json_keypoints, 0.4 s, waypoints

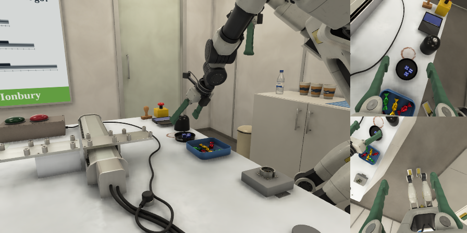R 428 68 361, 0 0 -100, 0 -100 0, 124. L 658 263 97, 55 -31 -78, -49 -87 0, 112. Camera 360 1155 330, 35 -91 -24, -93 -36 -1
{"right": {"points": [428.2, 68.1, 481.3, 428.4, 140.1, 361.3, 428.4, -3.9, 361.3]}, "left": {"points": [592.7, 300.1, 190.2, 625.8, 205.3, 97.1, 690.6, 320.3, 96.5]}}

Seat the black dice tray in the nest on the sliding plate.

{"right": {"points": [428.1, 68.3, 481.3, 428.2, 140.3, 361.2, 428.2, -3.7, 361.3]}, "left": {"points": [595.6, 299.1, 186.0, 629.8, 203.5, 94.0, 695.4, 318.1, 94.1]}}
